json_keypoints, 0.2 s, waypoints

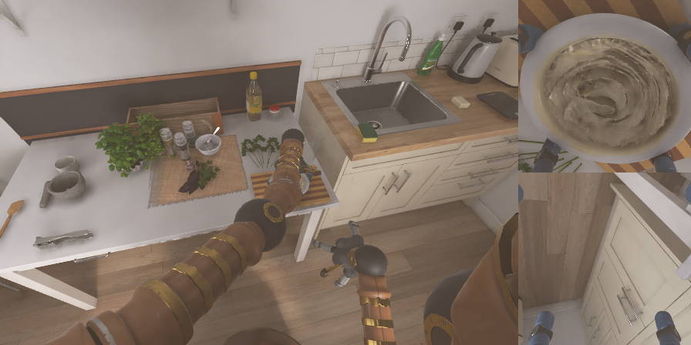R 382 -401 24, 40 -21 -89, 75 -48 45, 195, tips 0 -110 179, 109 0 179, 0 109 179, -109 0 179. L 722 -295 42, 10 -9 -99, -99 -9 -9, 159, tips 0 91 179, 88 0 179, -1 -88 179, -81 0 179. Camera 111 -21 885, 63 -14 -76, -22 -98 0
{"right": {"points": [333.5, -375.0, 130.4, 300.7, -349.5, -25.4, 462.8, -452.0, 72.6], "thumb": [0.0, -109.6, 178.9], "index": [109.4, -0.1, 179.0], "middle": [0.0, 109.4, 179.0], "ring": [-109.4, -0.1, 179.0]}, "left": {"points": [710.8, -284.2, 161.4, 633.6, -303.0, 34.5, 811.2, -286.3, 50.3], "thumb": [0.0, 91.0, 179.0], "index": [88.2, 0.3, 179.1], "middle": [-1.0, -87.7, 178.9], "ring": [-81.2, 0.2, 178.9]}}

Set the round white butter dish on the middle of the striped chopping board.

{"right": {"points": [333.3, -374.7, 130.7, 300.5, -349.3, -25.2, 462.6, -451.8, 72.9], "index": [109.3, -0.1, 179.0], "middle": [0.0, 109.3, 179.0], "ring": [-109.3, -0.1, 179.0]}, "left": {"points": [710.3, -284.2, 162.8, 640.7, -302.3, 36.6, 803.1, -287.1, 51.1], "thumb": [0.0, 80.9, 180.1], "index": [73.2, 1.3, 180.1], "middle": [-2.0, -70.7, 179.9], "ring": [-69.0, 0.4, 179.6]}}
